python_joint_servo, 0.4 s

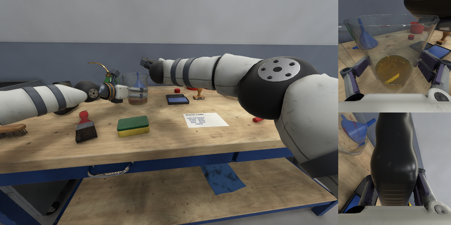R joints 143 -3 57 47 45 45 26, 769 -45 158, 99 -9 -9, 4 -43 90, 56. L joints 132 29 73 65 104 11 2, 742 89 65, 81 -53 -24, -55 -84 0, 114. Torso joints 343. Camera 173 -10 225, 89 -10 -45, -11 -99 0
right.servo_j([2.498, -0.050, 0.989, 0.818, 0.784, 0.787, 0.456])
right.gripper.move(0.056)
left.servo_j([2.306, 0.501, 1.271, 1.127, 1.811, 0.192, 0.036])
left.gripper.move(0.114)
torso.move(0.343)

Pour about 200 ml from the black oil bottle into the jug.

right.servo_j([2.480, -0.013, 1.068, 0.835, 0.806, 0.774, 0.616])
right.gripper.move(0.046)
left.servo_j([2.308, 0.502, 1.269, 1.129, 1.811, 0.192, 0.040])
left.gripper.move(0.105)
